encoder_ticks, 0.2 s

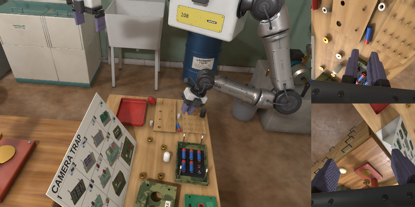R joints 69 59 -48 124 94 -115 62, 409 -300 472, 0 0 -100, 0 100 0, 94. L joints 6 34 -63 131 13 -84 111, 243 71 117, 23 -26 -94, -61 71 -34, 19. Torso joints 505. Base. Camera 1013 372 803, -67 -40 -63, -55 84 4
2828,2723,1500,3464,3119,738,2753,94,2112,2430,1335,3542,2195,1098,3312,19,505,0,0,2048

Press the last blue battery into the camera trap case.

2827,2723,1499,3464,3117,739,2753,94,2085,2427,1314,3495,2146,1168,3328,19,506,0,0,2048
